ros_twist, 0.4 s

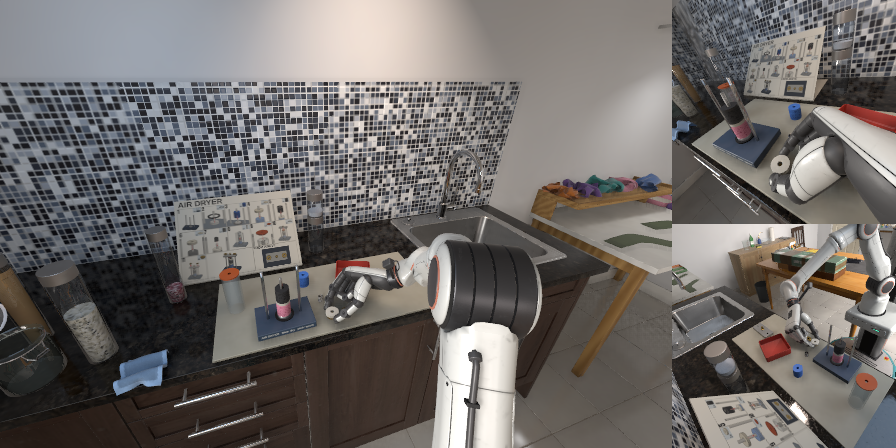R 618 4 24, -22 68 -70, 95 31 0, 19, tips 22 38 176, 22 93 178, 10 63 95, -14 59 84, -31 57 77. Camera 30 135 618, 86 -20 -46, -23 -97 0

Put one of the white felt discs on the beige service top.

twist: {linear: {x: 0.000, y: 0.000, z: 0.005}, angular: {x: 0.00, y: 0.00, z: 0.00}}
gripper: {position: 0.016}
thumb: {thumb_x: 0.004, thumb_y: -0.011, thumb_z: 0.002}
index: {index_x: 0.000, index_y: 0.013, index_z: 0.003}
middle: {middle_x: -0.002, middle_y: 0.000, middle_z: -0.003}
ring: {ring_x: 0.000, ring_y: 0.000, ring_z: -0.003}
little: {little_x: 0.002, little_y: 0.003, little_z: -0.003}
